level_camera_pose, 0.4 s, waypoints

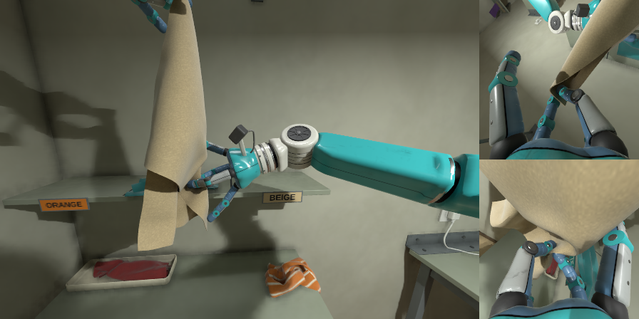R -86 108 300, -95 31 -7, -5 7 100, 0, tips 0 -16 124, 81 0 119, 0 -5 116, -82 0 119. L -81 -162 251, 66 47 58, -36 88 -31, 0, tips 0 4 125, 75 0 122, 0 -5 127, -75 0 122. Base. Head 0 12. Camera 1327, 0 21 98, 100 0 0
R478527325405531493495507600000t500500500i500500500m500500500r500500500 L480459313566547558464588469000t500500500i500500500m500500500r500500500 B500500500 E500500

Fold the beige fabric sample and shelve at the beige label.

R485528325404526497498506600047t500487499i512500492m500535507r486500489 L480460314569547555456588481000t500468472i501500499m500549455r499500500 B499500500 E500501
